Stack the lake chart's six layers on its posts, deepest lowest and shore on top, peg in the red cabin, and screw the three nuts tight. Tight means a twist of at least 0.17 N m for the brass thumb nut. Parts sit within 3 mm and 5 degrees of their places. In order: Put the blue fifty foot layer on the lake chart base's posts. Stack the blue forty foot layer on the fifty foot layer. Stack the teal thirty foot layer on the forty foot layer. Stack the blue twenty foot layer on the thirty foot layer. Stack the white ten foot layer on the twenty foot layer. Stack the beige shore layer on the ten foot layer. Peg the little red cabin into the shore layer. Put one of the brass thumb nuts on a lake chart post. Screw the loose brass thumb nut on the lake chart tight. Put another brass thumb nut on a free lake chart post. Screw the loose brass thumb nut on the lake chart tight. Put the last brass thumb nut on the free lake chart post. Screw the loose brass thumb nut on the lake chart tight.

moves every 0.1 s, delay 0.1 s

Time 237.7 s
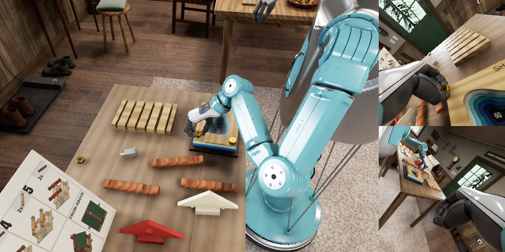C546 R582638553473594480424466445012t516533625i521560626m504560625e672601542 L508669404500600500600500507014t515467624i524438625m506438625e555634337

L500505500
L501504500
hold
L500500500
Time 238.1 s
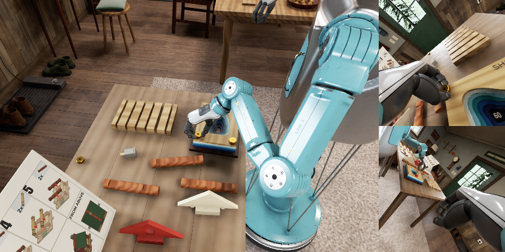C546 R582638553473594480424466445012t516533625i521560626m504560625e672601542 L508671404500600500600500507015t515468624i525438625m506438625e555635337

hold
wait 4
L501500499500504500500
L500500499500524500500t503480493i497511496m500511496
L500500499500546499500t503479493i497512496
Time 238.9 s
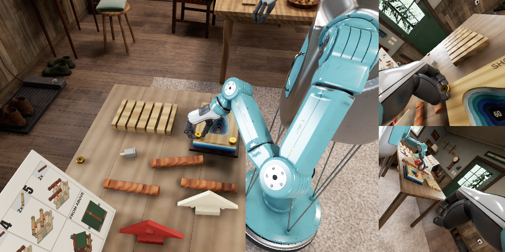C546 R582638553473594479424466445012t516533625i521560626m504560625e672601542 L508671404500600500600500493015t515468624i525438625m506438625e554631332

L500500499500557499500t503478493
L501500499501558499500
L501500499501551499500
L502500499501544499500t502480493
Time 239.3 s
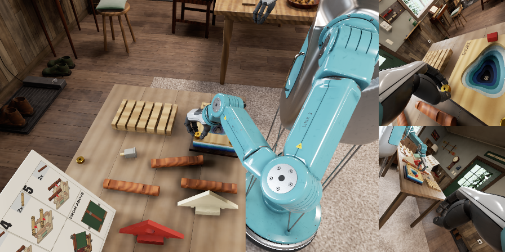C546 R582638553473594480424466445012t516533625i521560626m504560625e672601542 L508670404500600500563500423015t515468624i525438625m506438625e546609317

L501501499500541500500t502482494i497511496m499510496e481474498
L501501499500539500500t503483494m499509496
L501501498500539499500t503484494
L500501499500540499500t503484495i498511496
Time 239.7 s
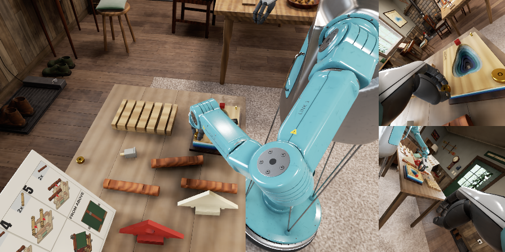C546 R582638553473594480424466445012t516533625i521560626m504560625e672601542 L508671404500600500509500400015t515468624i524438625m505437625e539602318

L500501499500546500500t502484495m501510496
L501500499500551500500t502480493i497513495m501511495
L501500499500555500500
L501500499499557500500
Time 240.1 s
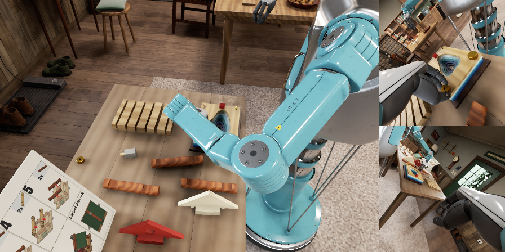C546 R582638553473594480424466444012t516533625i521560626m504560625e672601542 L508671404500600501440501420015t515468624i524438625m506438625e531609330

L501500500499558500500t503479493e473507545
L500500499499559500500
L500500499500559501500t503477492e478498541
L500500500500558501500e479490536
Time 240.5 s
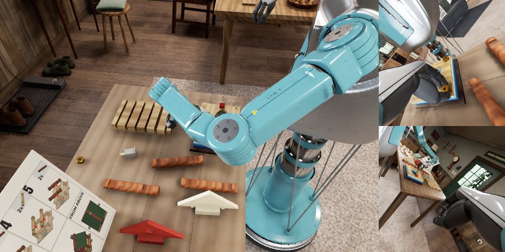C546 R582638553473594480424466444012t516533625i521560626m504560625e672601542 L508671404500600501400500495015t515468624i524438625m507438625e520610349

L500500500499558501500e477477533
L500500500499555500500e479471529
L500500499499536500500
Le496492506
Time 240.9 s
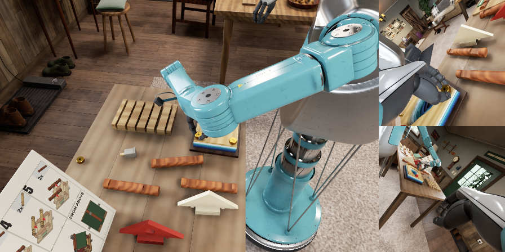C546 R582638553473594479424466444012t516533625i521560626m504560625e672601542 L508671404500600500424500565015t515468624i524439625m507438625e513601360

L500500499500502500500
hold
L500500500
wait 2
L500500500500500500500
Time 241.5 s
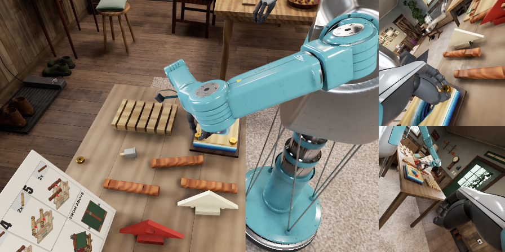C546 R582638553473594480424466445012t516533625i521560626m504560625e672601542 L508671404500600500425500566015t515468624i524438625m507438625e512601361

hold
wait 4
L500500499500497500500t502488497i499506498m499506498
L499500499501490500500t499500500i500501500m500501500
L500501499501471500500t500501500i500499500m500499500
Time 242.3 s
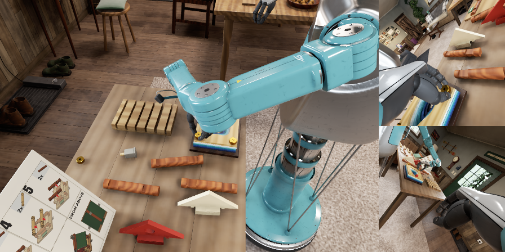C546 R582638553473594480424466445012t516533625i521560626m504560625e672601542 L508671404500600500420500561016t514469625i524438625m506438625e513601360

L500501499500453500500t501502500i500498500m501498500
L499501499500444500500t501502500i500497500m500498500
L499500499500443500500t501502500i500497500m500497500e513498463
L500500500500443499500t501508499i500491500m500491499
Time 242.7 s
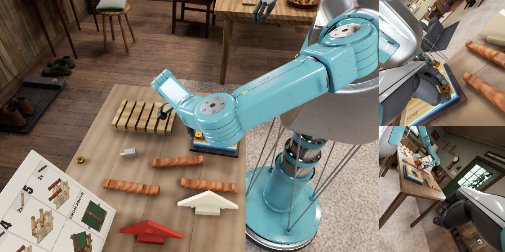C546 R582638553473594479424466445012t516533625i521560626m504560625e672601542 L507671403500600500401500488022t514472625i524435625m507434626e517602348

L500500500501442500500m500490499
L500500500501442500500t501506500m500492500
L500499499501443500500m500498500e524486458
L501499500501448500500
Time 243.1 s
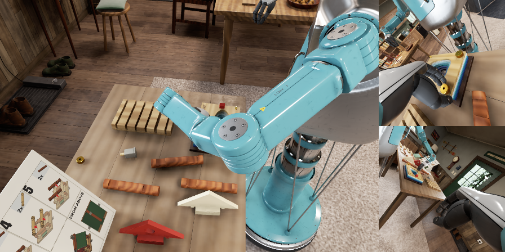C546 R582638553473594479424466445012t516533625i521560626m504560625e672601542 L507671403500600499444499417038t515479624i524427625m507425625e526598329

L501500500501453500500m500502500
L501501500501458500500
L501500500501462500500
L502499501501464500500e513499488
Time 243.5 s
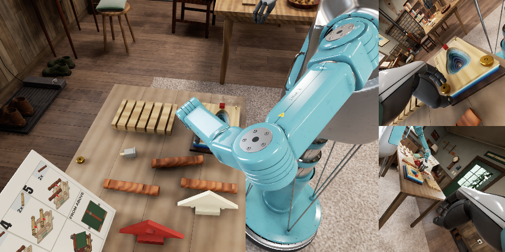C546 R582638553473594480424466445012t516533625i521560626m504560625e672601542 L507671403500600500506499400038t515480625i524427625m507427625e533594320

L502500501500465500500e515509490
L501500501500464500500e517518493
L500499500500462500500e517523497
L499499500500459501500
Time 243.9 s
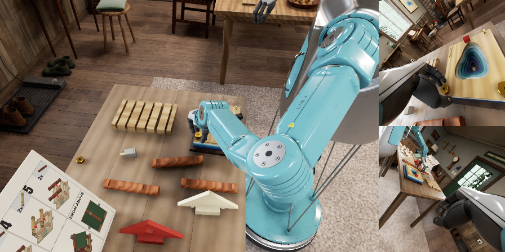C546 R582638553473594480424466444012t516533625i521560626m504560625e672601542 L508671403501600500556499417037t515479625i524427625m507427625e540600317

L499500501500452501500
L499500501500446501500
L499500500500443501500
L500500500500447500500e504549541
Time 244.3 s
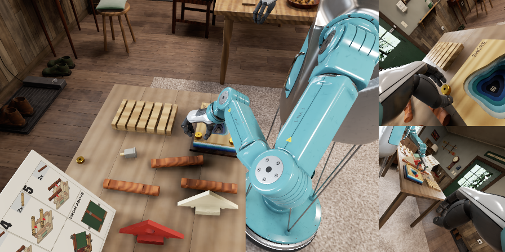C546 R582638553473594480424466445012t516533625i521560626m504560625e672601542 L508671403500600501598500479037t515479625i524427625m507427625e544618325

L501500501499468500500
L501500501498489500500
hold
hold
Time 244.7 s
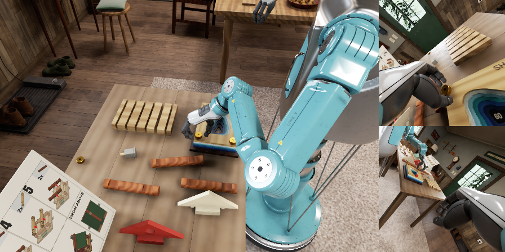C546 R582638553473594480424466444012t516533625i521560626m504560625e672601542 L508671403500600500600500508037t515479625i524427625m507427625e544625333

L500501501500502500500t500496500i500502501m500503501
L500501502499504500500t500490500i500508501m500508501
L500501501499505500500t500487500i500512500m500512500
L500500501500508500500t500496499i499503499m500503499
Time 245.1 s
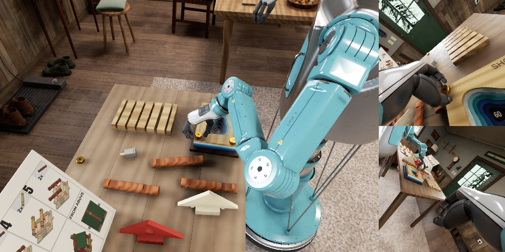C546 R582638553473594480424466445012t516533625i521560626m504560625e672601542 L508671404500600500600500504023t515472625i524433626m507434626e544625332

L500500500500527500500t501485496i498508498m499508497
L500500500500547500500t503473489i498511495m499511494
L500500499500556500500t504464484i498517494m499516493
L499500499500556499500t503465483i498516494m499516493
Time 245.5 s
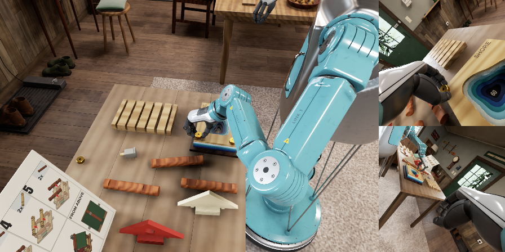C546 R582638553473594480424466444012t516533625i521560626m504560625e672601542 L508671404500600499579499439014t518467623i524438624m506437624e543610320

L499499499501548499500
L498499499501540500500t501466483i497516494m500517492e488471495
L498499499501537500500t500467484
L497499499500535500500t499469485i498515495m501516493
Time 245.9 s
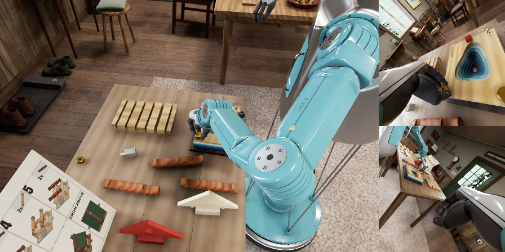C546 R582638553473594480424466445012t516533625i521560626m504560625e672601542 L508671404500600499530499405014t519466623i523438624m506437624e538598317

L497500500500535500500t499470486i498514495m500515493
L498500500500535500500t498471487
L498500500500539500500t498473488i498512495m499514494
L498500501500546499500t497474489i498512496m499513494
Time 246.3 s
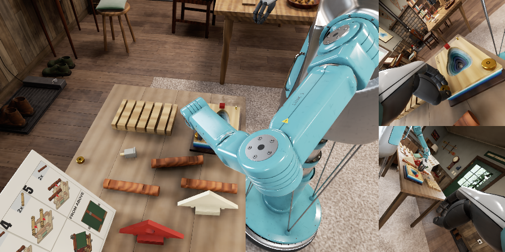C546 R583638553473594480424466444012t516533625i521560626m504560625e672601542 L508671404499600499483499401014t519467623i524439624m507437624e533598322

L498500501500552499500t497476490i498511496m499513495
L498500501500555500500
L498500502500557500500i498510497
L498500503500558500500
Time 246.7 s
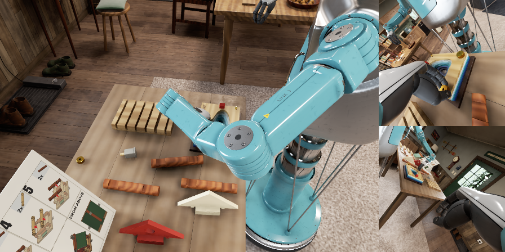C546 R582638553473594480424466444012t516533625i521560626m504560625e672601542 L508671403500600500418500443014t518467623i524439624m506437625e524605336

L499500503500558500500e476500546
L500500503499558500500
L500500503499559500500
L501500503499559500500i498510496e486493535
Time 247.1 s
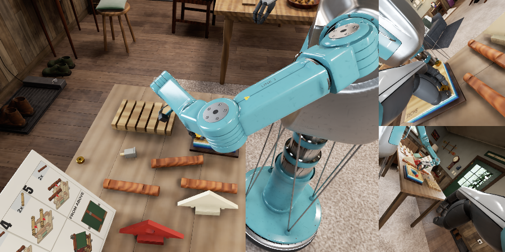C546 R582638553473594480424466444012t516533625i521560626m504560625e672601542 L507671403500600500403500525014t518467623i524439625m506437625e516605354

L501500503499549500500t497477491e486484527
L501500502499527500500
L502500502500509500500
hold
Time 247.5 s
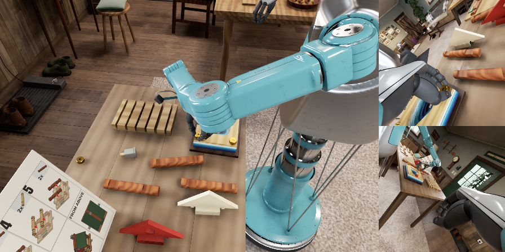C546 R582638553473594480424466444012t516533625i521560626m504560625e672601542 L507671404499600500424500565014t518467624i524439624m506437625e512601361

hold
L502499503500498499500t498485495i499506498m500508497
L503499503500491499500t500497500i500501500m500501500
L503499503501472500500t500501500i500499500m500499500
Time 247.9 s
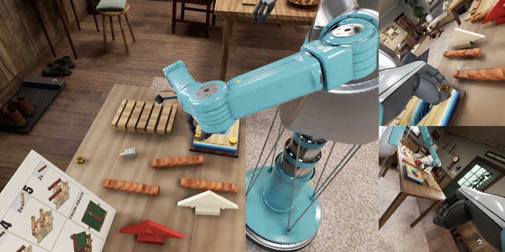C546 R582638553473594480424466444012t516533625i521560626m504560625e672601542 L507671404500600500420500561015t518468624i524439624m507437625e513601360

L503499502501453500500t500501500i500498500m500499500e506501477
L501500501500444499500t500501499m500498499
L500500500500443499500t500501499i500498500m500497500
L500500499500443500500t500507499i500492500m500492500
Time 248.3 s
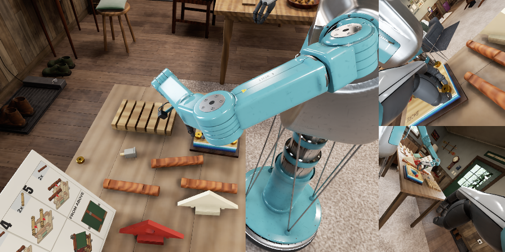C546 R582638553473594479424466445012t516533625i521560626m504560625e672601542 L508671405500600500401500489022t517472624i525436625m506434625e517602348

L501500499500442500500t499509500i499490501e520493455
L501500499500442500500t498508500i499493500
L500500499501444500500t498504500i499497500
L500499499501449500500t499500500
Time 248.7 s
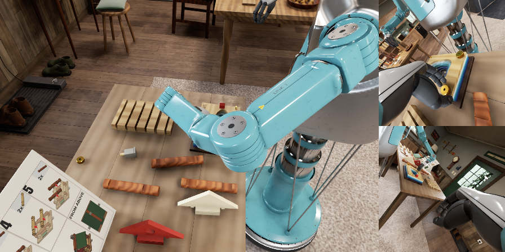C546 R582638553473594479424466445012t516533625i521560626m504560625e672601542 L508671404500600499444499417037t516480624i524428625m506428625e526598330

L500499499501453500500
L501500500500457501500t500499501
L501500500500462501500
L501500501501465500500
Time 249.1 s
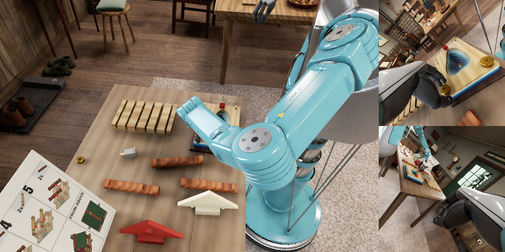C546 R582638553473594480424466445012t516533625i521560626m504560625e672601542 L508671404500600499505499400037t515479624i524427625m506428625e533594320

L502500501501465500500e515508490
L502500501501463500500e519519492
L500500499500461500500e518524496
L499500500500458500500
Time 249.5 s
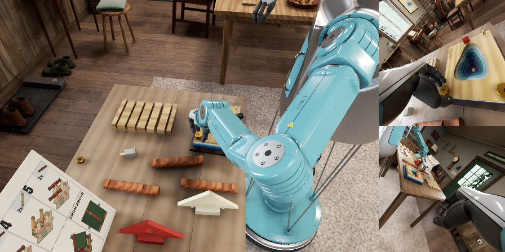C546 R582638553473594480424466444012t516533625i521560626m504560625e672601542 L509671404501600500556499417037t515479625i524427625m506428625e540600317

L499500501500451501500
L498499501499444501500
L499499500499442501500
L500500500499449501500
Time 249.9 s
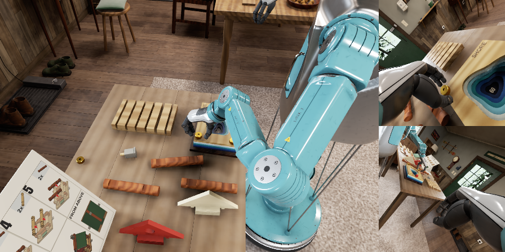C546 R582638553473594480424466444012t516533625i521560626m504560625e672601542 L508670404501600501598499481037t515479625i524427625m506428625e543618326

L501501500499470500500
hold
hold
hold
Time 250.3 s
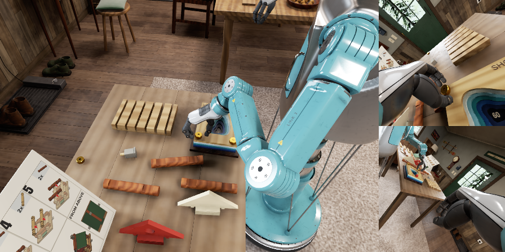C546 R582638553473594480424466444012t516533625i521560626m504560625e672601542 L508671404501600500600499507037t515479625i524427625m506428625e545626333

L499500500499502500500t500495500i500502501m500503501
L499500499499504501500t500490500i500508501m500509501
L499500499500505501500t500487500i500511500m500512500
L500500499500508500500t500497500i500505500m500502500
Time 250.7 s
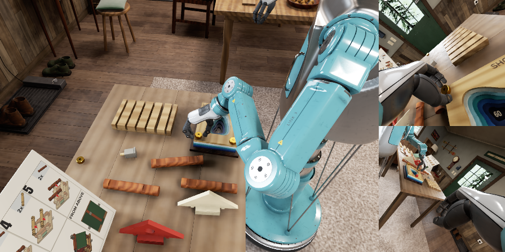C546 R582638553473594480424466444012t516533625i521560626m504560625e672601542 L508671404500600500600500502022t516472625i524434626m506435626e545625332

L499500500500526499500t500490497i500505498m500504498e494473477
L499501500500546499500t502478492i499508497m499508496
L500501499500556499500t503468486i498514494m499514493
L500500499500556500500t503466484i498515495m499515493
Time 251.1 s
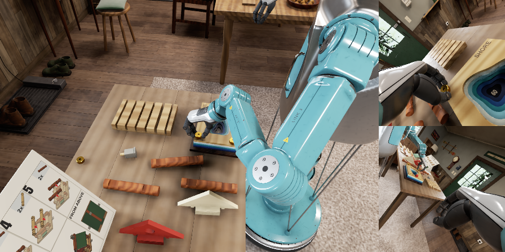C546 R583638553473594480424466444012t516533625i521560626m504560625e672601542 L508671404501600499585499447015t517468624i524438624m506437624e542609320

L499499499501549500500t502467483i498515494m500516492
L499499499501541499500t502466483i497516494m500517492e489473495
L499499500501536499500t502467484
L499499500500535500500
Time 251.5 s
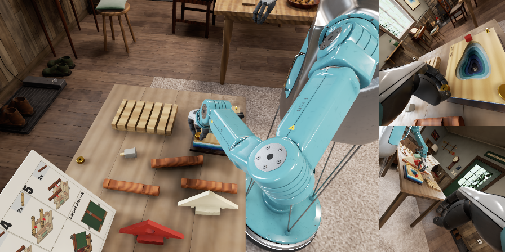C546 R582638553473594480424466445012t516533625i521560626m504560625e672601542 L508671404500600499536499407014t517467623i524438624m506437624e538598317

L498500500500535500500t501469486i498515495m499516493
L498500500500536499500t501470487
L499500500500540499500t500471487i498514495m499515493
L499500501500547500500t500473488i497513495
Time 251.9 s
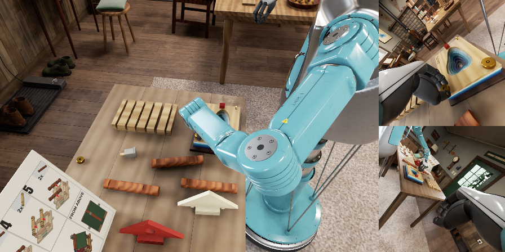C546 R582638553473594480424466444012t516533625i521560626m504560625e672601542 L508671403500600499473499404014t517467623i525438625m506437625e533599322

L499500501500553500500t500475489i497512496m500514494
L499500501500556499500t500475490
L500500501499557499500e474510544
L500500501499558500500
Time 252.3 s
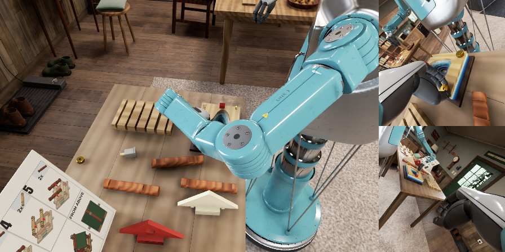C546 R582638553473594480424466444012t516533625i521560626m504560625e672601542 L507671404500600500416500445015t517467624i524438625m506437625e523605337

L501500501499558500500t500475490m499513495e477500545
L501500500499558500500
L501500500499558500500t500475490i498511496
L501500501499558500500e487492534
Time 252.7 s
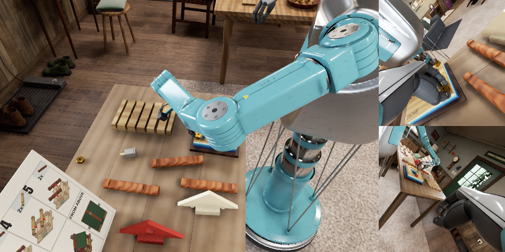C546 R582638553473594480424466444012t516533625i521560626m504560625e672601542 L507671404500600501404500527015t516467624i524438625m505437625e516605355

L501500500499547500500e487484526
L501500500499525500500
hold
Lt499478491i498509497m501511495
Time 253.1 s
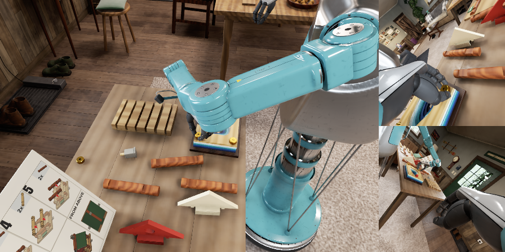C546 R582638553473594480424466445012t516533625i521560626m504560625e672601542 L507671404500600500424500565015t516467624i524438625m505437625e512600361

Lt500475490i498511496m501512494
L501500499499499500500t500486495i499506498m500507497
L501499499499496500500t500498500i500501500m499501500
L501499499500484500500t501501500i500499500m499499500
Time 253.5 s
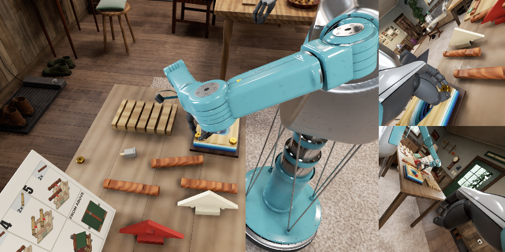C546 R582638553473594480424466445012t516533625i521560626m504560625e672601542 L508671404500600499423500563016t515469624i524438625m506437625e513601361

L501500499500464500500t501501500i500498500m500498500
L501500499500449500500t501501500i500497500m500498500e507501473
L500500499500443500500t501501499i500497500m500497500
L500500499500442500500t501508499i500491500m500492500
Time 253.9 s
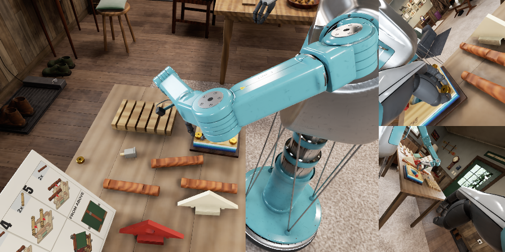C546 R582638553473594480424466445012t516533625i521560626m504560625e672601542 L508671404500600499400500502022t516471624i524435625m505435625e515601351

L501500500501442501500t500509500i500493501
L500499500501442501500t499507500m501495500e522492455
L500499499501442500500t499503501i500498501
L500500499501445500500
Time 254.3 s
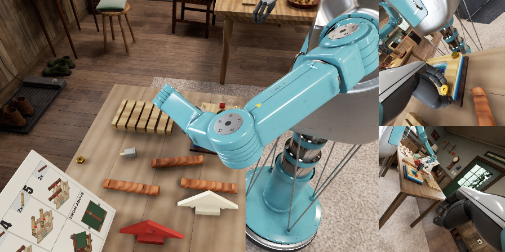C546 R582638553473594479424466445012t516533625i521560626m504560625e672601542 L508671404500600499434499425036t515479624i524428626m506428625e524599332

L500500500501450500500
L500500500501454501500m500499500
L501500500500459501500
L502499501501463500500
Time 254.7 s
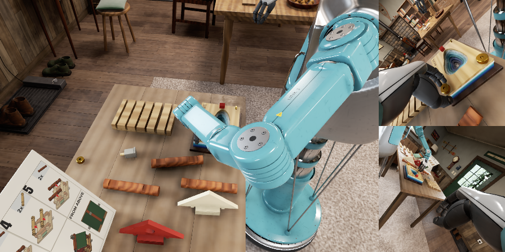C546 R582638553473594480424466445012t516533625i521560626m504560625e672601542 L508671403500600498504498400037t515480625i524428626m506427625e532594321

L501499501501465500500e513502489
L501500501501465500500e516512491
L501500501501463501500e517520494
L500500500500460501500
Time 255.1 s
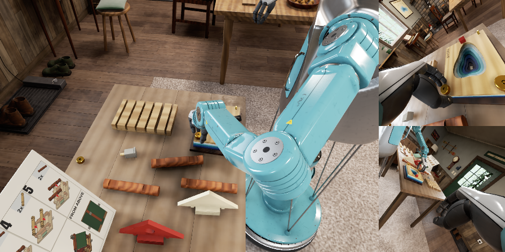C546 R582638553473594480424466444012t516533625i521560626m504560625e672601542 L508671404501600499548499413037t515480625i524428626m506427625e539598317

L499500500500455501500
L498499501500448501500
L499499501500443501500
L500500500500442501500
